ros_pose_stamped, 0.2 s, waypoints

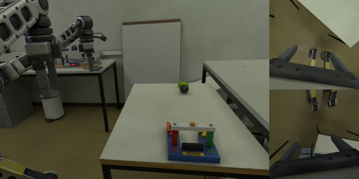R 359 -183 1027, 0 0 -100, 0 100 0, 110. L 481 206 991, 0 0 -100, 0 -100 0, 110. Base. Camera 468 -685 1169, 24 91 -35, 96 -28 -6
right_pose: {position: {x: 0.3592, y: -0.1833, z: 1.0268}, orientation: {x: 0.000, y: 1.000, z: 0.001, w: 0.000}}
right_gripper: {position: 0.1100}
left_pose: {position: {x: 0.4812, y: 0.2062, z: 0.9909}, orientation: {x: -1.000, y: 0.000, z: -0.001, w: 0.001}}
left_gripper: {position: 0.1100}
base: {forward: 0.0000, left: 0.0000, turn_left: 0.000}

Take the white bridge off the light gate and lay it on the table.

right_pose: {position: {x: 0.3600, y: -0.1824, z: 1.0267}, orientation: {x: 0.000, y: 1.000, z: 0.000, w: 0.000}}
left_pose: {position: {x: 0.4810, y: 0.2072, z: 0.9910}, orientation: {x: -1.000, y: 0.000, z: 0.000, w: 0.000}}
base: {forward: 0.0334, left: 0.0018, turn_left: 0.109}
